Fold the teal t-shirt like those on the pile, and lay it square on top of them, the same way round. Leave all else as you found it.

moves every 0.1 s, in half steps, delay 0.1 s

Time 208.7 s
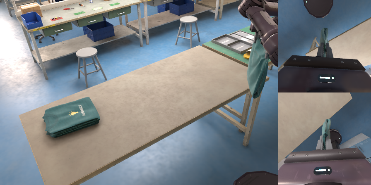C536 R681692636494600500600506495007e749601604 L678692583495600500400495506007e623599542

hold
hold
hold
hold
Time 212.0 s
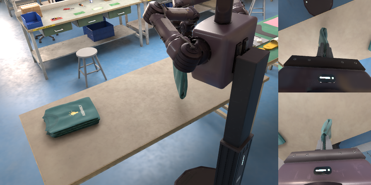C536 R538692646495600499598506517007e607601630 L547692594495600499402495483006e499599541

B549545520
B549545519
B548544519
B547544518
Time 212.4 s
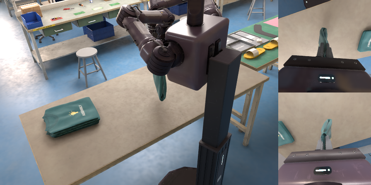C536 R505692644495600499597505522007e579601631 L517692592495600499403495478006e476599537

B546543518
B545541518
B543539517
B541538516
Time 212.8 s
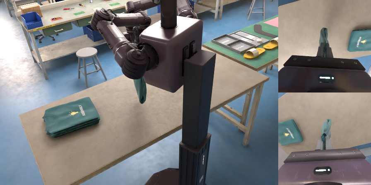C536 R470692639495600499596505528007e545601631 L484692588495600499404495473006e446599531

B539536515
B537534515
B535532514
B532530513
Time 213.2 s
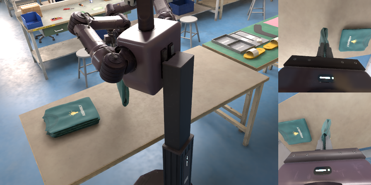C536 R436692633495600498594505533007e509601629 L454692583495600498405495468006e417599524

B530528512
B527525511
B524522509
B521519508
